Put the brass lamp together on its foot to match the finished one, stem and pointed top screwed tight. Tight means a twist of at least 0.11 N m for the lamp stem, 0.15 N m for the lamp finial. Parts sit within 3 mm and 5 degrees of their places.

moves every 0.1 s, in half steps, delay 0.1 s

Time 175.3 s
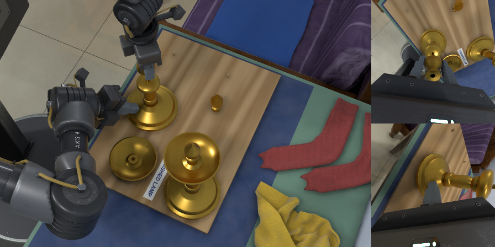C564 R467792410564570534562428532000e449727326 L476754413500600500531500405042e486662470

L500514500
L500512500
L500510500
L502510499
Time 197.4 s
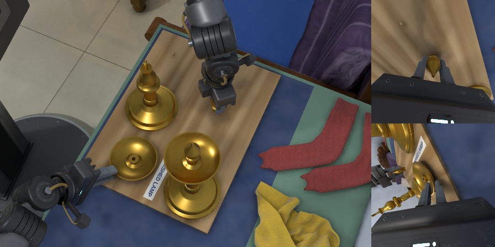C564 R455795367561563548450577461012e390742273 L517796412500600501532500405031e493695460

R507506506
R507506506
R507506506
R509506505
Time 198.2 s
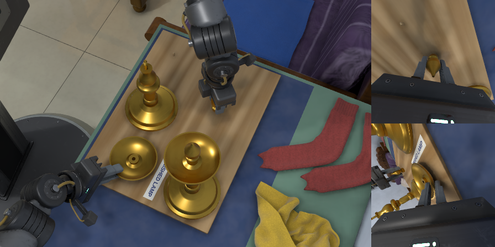C564 R457797369561563548450577461012e393744275 L517796412500600501532500405031e493695460

hold
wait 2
R500500500500500500488
hold
hold
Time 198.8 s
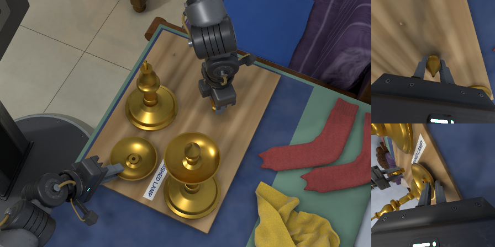C564 R458797370561563548450577461008e393744275 L517796412500600501532500405031e493695460

hold
hold
hold
hold
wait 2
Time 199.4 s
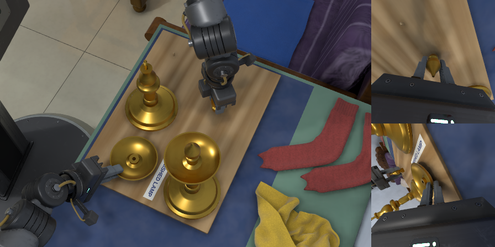C564 R458797370561564548450577461006e393744275 L517796412500600501532500405031e493695460

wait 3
R500496500
R500492500
R498484499
R498478499
R499474498
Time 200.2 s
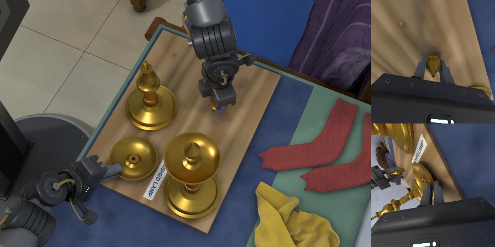C564 R457795370561564548450577460006e394742274 L517796412500600501532501405031e493695460

R501476498
R500478500
R500484500502500499500
hold
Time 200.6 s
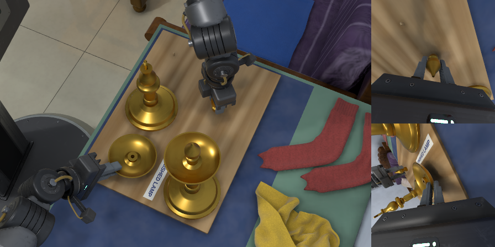C564 R457792369561564548450577460006e395740274 L517796412500600501532501405031e493695460

R500496500
R499498502501500498500
hold
hold
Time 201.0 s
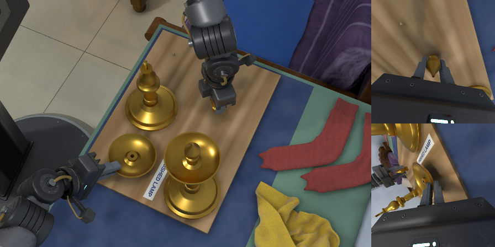C564 R457791369561563548450577461006e395740274 L517796412500600501532501405031e493695460

hold
R500494500
R502490501 L501496498
R502484501503498497500e503486497 L502490499
R504478501504496495500 L502482499
R502468499502494494500 L502474499
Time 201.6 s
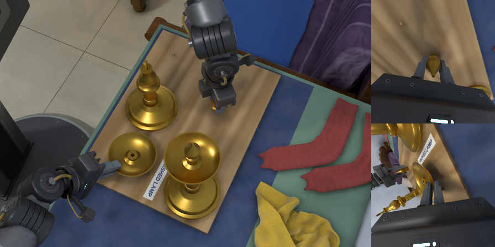C564 R457790369561563548451578461006e395739273 L517795412500600501532501405031e493695460

R505462497502494494500 L500470500
R506454500502492494500 L500466500
R507450504504492495500 L498466499
R507446504502492494500 L498464499
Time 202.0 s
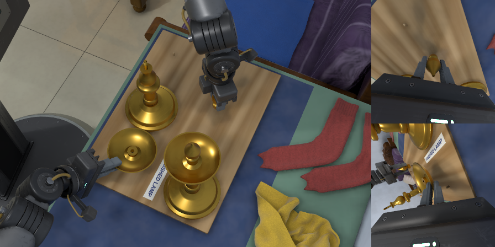C564 R458783369561561552455580460006e396734271 L518790412501600500532500405031e493691461

R508444502502492494500 L499464502500498500500
R508442502 L498464501500496500500e497472503
R509442505503496497500 L498466499500496500500
R508442507502496499500 L496466499500494500500
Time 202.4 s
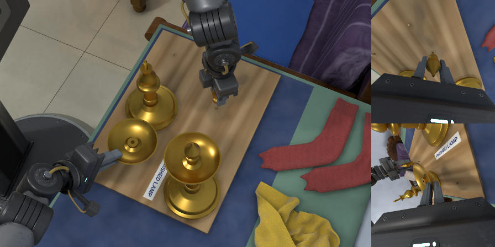C564 R460773370559559555459581458006e399726270 L517784412501600500533500406031e492687462

R508442509 L496468501500492500500
R504440509501498498500 L498468501500490500500
R501440511501498498500 L499470502500490500500
R501440511 L499472502500488500500
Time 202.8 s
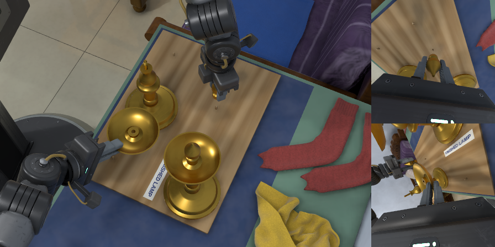C564 R461762371558558557460581458006e404717270 L517778412501600500538500407031e492682463

R502442513501498498500 L498470501500486500500
R505444518501498498500 L498470501500484500500
R507446521e533436516 L498470501500484500500
R509450526 L499472502500482500500e497484503
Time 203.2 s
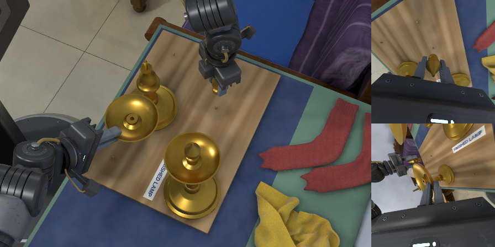C564 R462751373558558557461581457006e410706272 L517772412501600500546500411031e491680464

R510456530 L500472500500482500500
R512462539 L501472498500480500500
R510472545 L498478499500480500500
R510476551502502499500 L498476499500478500500
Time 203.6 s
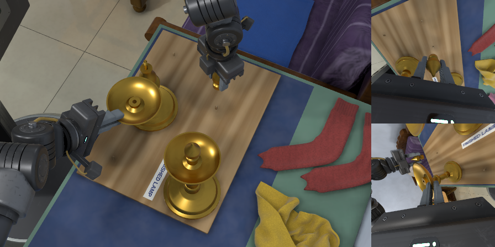C564 R464743379558558557461581457006e418694277 L517767413500600500557500418031e491677464

R510478553502504499500 L498476501500476500500
R507482554 L496478501500474500500
R508486552500502500500 L496478499500474500500e495482503
R506492552500502500500 L498480499500474500500e492474500
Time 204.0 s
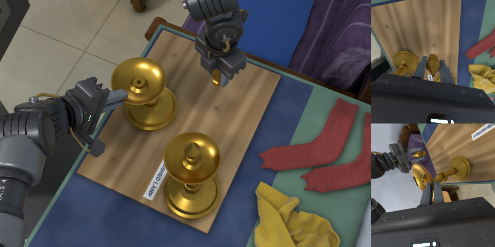C564 R466739390559558556460582458006e432685291 L517762413500600500571500429031e490674465

R507496548 L500480500500474500500
R506500545501502498500 L500486500500474500500
R505502541 L500486500500476500500
R503504534502502499500 L500490500500482500500
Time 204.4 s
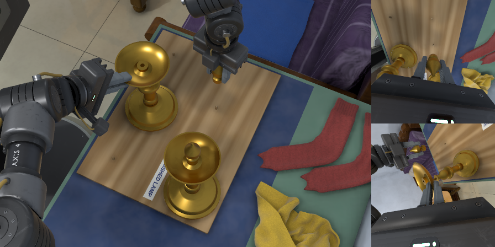C564 R468738399559558555459581458006e438682300 L517760412500600500581500441031e489672465

R501504525 L500490500498486499500
R501504517 L498494499498490499500
R499502512 L498496501500494500500
hold
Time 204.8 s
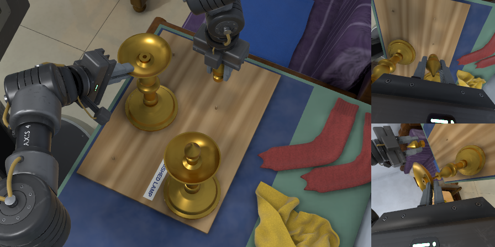C564 R468740404560558555459582459006e442681307 L517758412500600500587499450031e489672466

hold
hold
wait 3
R499498502501502498500
R498496501 L496496501
